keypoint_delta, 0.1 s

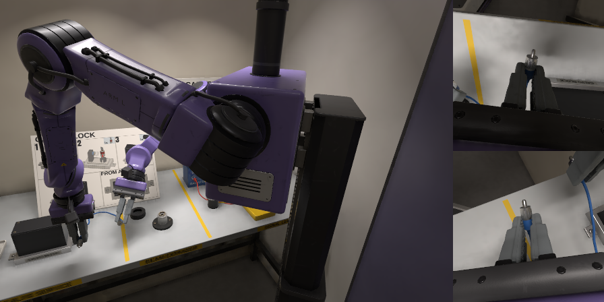R -302 537 653, -12 71 -70, -96 -26 -10, 12. L -385 533 567, 0 100 2, -94 1 -34, 12. Base. Camera 627, 2 41 91, 100 -5 0

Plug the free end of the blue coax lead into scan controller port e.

R501498502489497500512503503 L502496500510500505487500496 B500500500
